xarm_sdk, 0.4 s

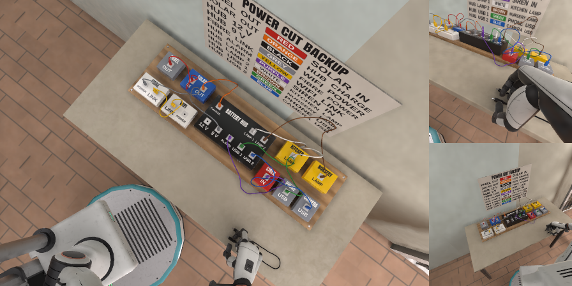R 542 -223 12, -12 36 -92, 89 44 6, 7, tips 25 46 155, 25 87 157, 9 62 105, -14 57 94, -30 55 85. Base. Camera 592 -3 1277, 7 13 -99, 86 -51 0
arm.set_servo_cartesian([542.2, -223.1, 12.4, 176.6, -22.1, 117.7])
arm.set_gripper_position(44)
arm.move_thumb(24.6, 46.3, 154.8)
arm.move_index(25.2, 87.4, 156.8)
arm.move_middle(8.7, 62.0, 105.1)
arm.move_ring(-14.1, 57.0, 93.5)
arm.move_little(-30.3, 55.5, 84.6)
base.move(0.0, 0.0, 0.0)

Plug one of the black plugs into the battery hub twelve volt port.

arm.set_servo_cartesian([546.6, -221.3, 2.8, 176.3, -21.7, 117.3])
arm.set_gripper_position(42)
arm.move_thumb(24.5, 46.5, 154.8)
arm.move_index(25.1, 87.0, 156.6)
arm.move_middle(8.7, 61.8, 104.9)
arm.move_ring(-14.2, 57.0, 93.5)
arm.move_little(-30.0, 55.8, 84.2)
base.move(-0.2, -0.1, 0.0)
